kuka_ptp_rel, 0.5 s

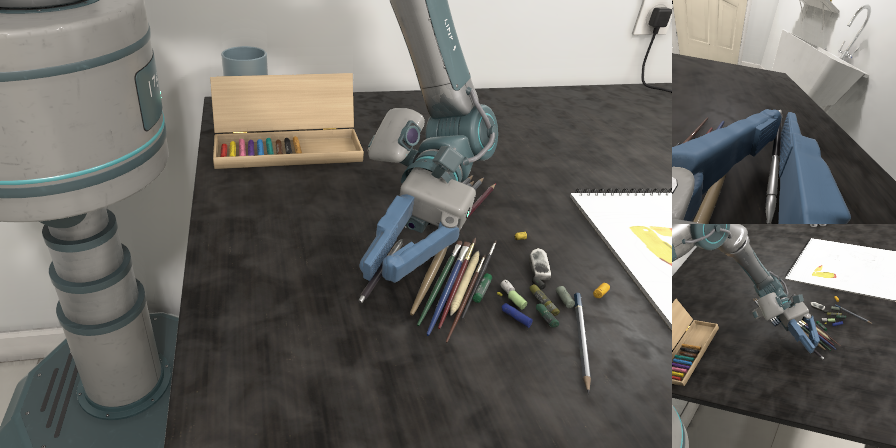R joints 20 82 73 -65 83 -30, 444 -388 803, -62 -73 -28, -78 62 12, 6. Torso joints 255. Camera 316 -848 1190, 14 81 -57, 99 -15 3

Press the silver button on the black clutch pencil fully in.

PTP_REL {A1 -5.54, A2 -3.91, A3 13.66, A4 -14.88, A5 -6.22, A6 8.40}
GRIP(6.8)
